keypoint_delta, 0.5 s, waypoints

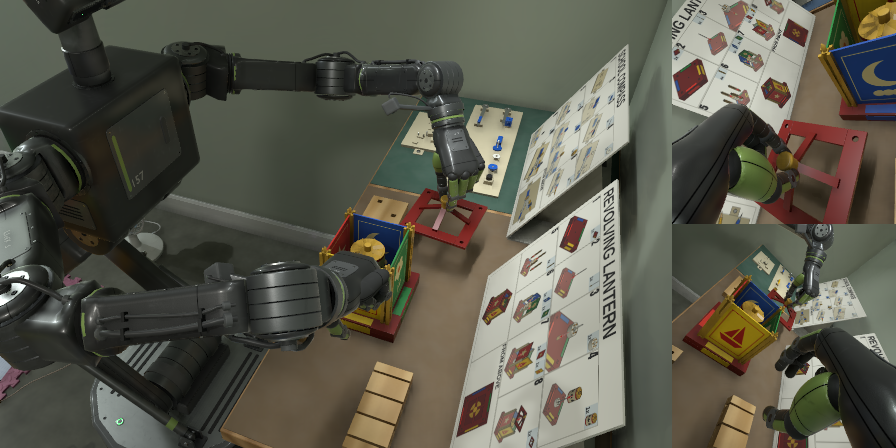R 8 554 466, 18 97 14, 41 -21 89, 41, tips 15 19 124, 24 75 126, 7 75 125, -10 40 66, -22 39 60. L 193 640 805, 1 100 -4, -28 4 96, 3, tips 15 -34 124, 16 -60 126, 6 -45 63, -10 -43 56, -22 -42 51. Base. Camera 1540, -2 65 76, 100 2 0

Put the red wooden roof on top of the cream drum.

R500500500498501496502499504t500500500i500500500m500500500r500500500l500500500 L481412494500501492499501501t501490497i501511497m500501500r500501500l501500500 B500500500
